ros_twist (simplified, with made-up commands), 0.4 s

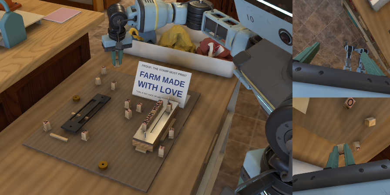R 470 -642 79, 2 -14 -99, 99 14 0, 15. L 415 307 329, 0 0 -100, 0 -100 0, 110. Base. Camera 630 496 737, -20 -78 -59, -97 23 2

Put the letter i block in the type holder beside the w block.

right_twist: {linear: {x: -0.079, y: 0.230, z: 0.181}, angular: {x: 0.00, y: -0.04, z: -0.57}}
right_gripper: {position: 0.009}
left_twist: {linear: {x: 0.000, y: 0.000, z: 0.000}, angular: {x: 0.00, y: 0.00, z: 0.00}}
left_gripper: {position: 0.110}
cmd_vel: {linear: {x: 0.000, y: 0.000}, angular: {z: 0.000}}
